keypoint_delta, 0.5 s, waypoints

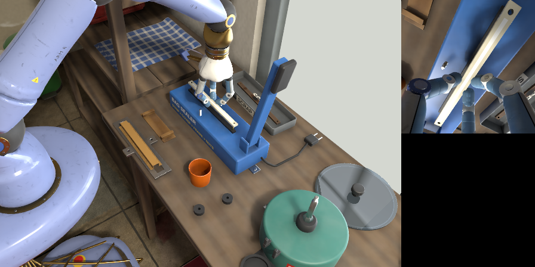R 36 666 757, -3 100 -2, 83 4 55, 14, tips 0 -19 147, 10 7 146, -12 8 145. Base. Camera 1562, 0 73 69, 100 0 0

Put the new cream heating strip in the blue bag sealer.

R499515500512500506488499490t500505498i500496499m501498500 B500500500
